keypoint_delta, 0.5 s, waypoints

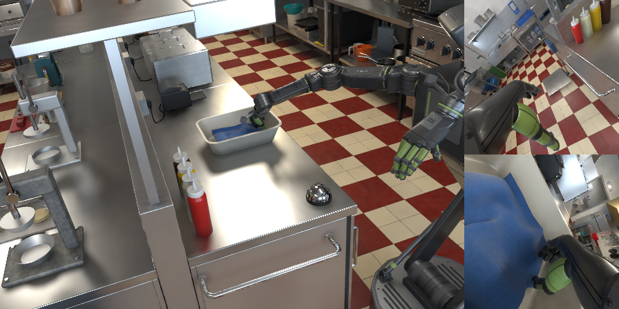R 20 915 1705, 23 95 21, -49 -7 87, 40, tips 13 19 124, 21 75 125, 4 75 125, -13 76 121, -28 78 109. L 380 605 859, 0 100 0, 95 0 31, 96, tips 15 12 123, 21 -106 124, 4 -106 125, -13 -107 122, -28 -104 102. Camera 1836, -6 52 85, 99 12 0

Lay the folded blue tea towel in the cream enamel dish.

R497503507522502460484498536t505473499i500516500m500515500r500515500l500515499 L500500500
